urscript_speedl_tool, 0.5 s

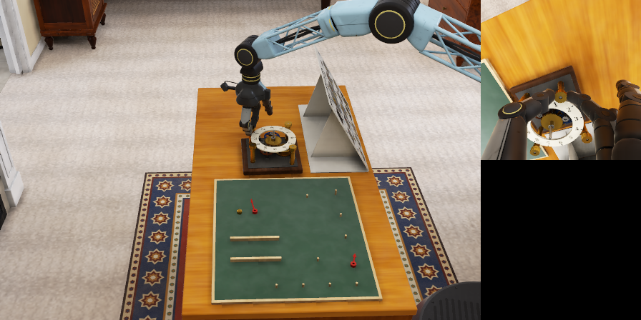R 26 1103 1629, 0 100 0, 36 0 93, 18, tips 0 -22 175, 30 106 171, 0 19 177, -30 107 171. Camera 1205, -1 61 79, 100 1 0

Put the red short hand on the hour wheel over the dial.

speedl(in_tool([-0.001, 0.000, 0.000, 0.00, 0.01, 0.18]), a=5)
rq_move(249)
set_thumb([0.000, 0.000, 0.000])
set_index([0.000, -0.012, 0.005])
set_middle([0.000, 0.000, 0.000])
set_ring([0.000, -0.009, 0.004])
